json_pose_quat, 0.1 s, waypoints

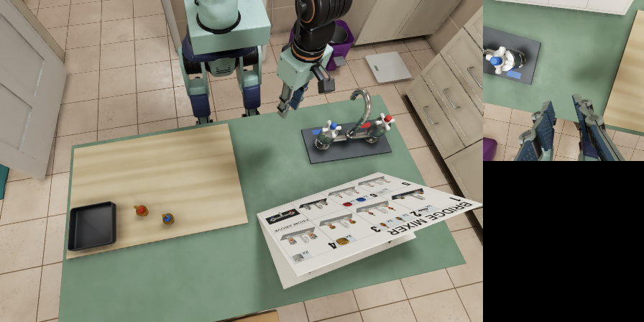R 448 120 1096, 0 -1 -100, 47 -88 1, 32. Base. Camera 804 -84 1639, -39 8 -92, 20 98 1
{"arm": {"position": [0.448, 0.120, 1.096], "rotation": [0.005, 0.970, 0.243, -0.001], "gripper": 0.032}, "base": [0.000, 0.000, 0.000]}

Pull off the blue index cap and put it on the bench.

{"arm": {"position": [0.471, 0.201, 1.084], "rotation": [0.001, 0.963, 0.270, 0.002]}, "base": [0.000, 0.000, 0.001]}
